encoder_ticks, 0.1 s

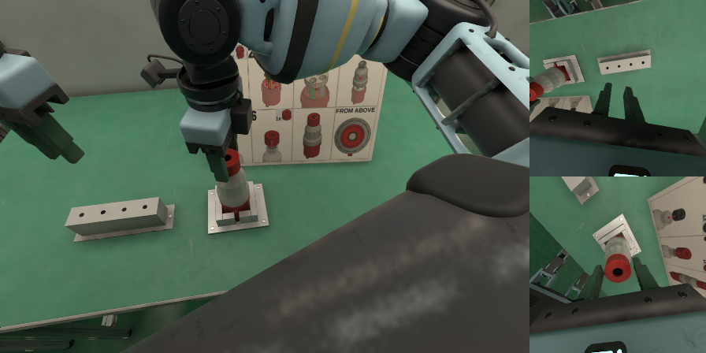R joints 121 30 -80 114 99 -100 -147, 418 -93 170, 0 0 -100, 79 -62 0, 53. L joints 131 28 -85 96 105 -101 28, 490 110 230, 0 0 -100, 67 74 0, 22. Torso joints 409. Camera 177 -35 455, 52 -28 -81, -48 -88 0
3427,2386,1141,3344,3176,911,380,53,3544,2368,1086,3141,3239,903,2368,22,409

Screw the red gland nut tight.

3424,2387,1144,3346,3174,909,348,53,3544,2368,1086,3141,3239,903,2368,22,409
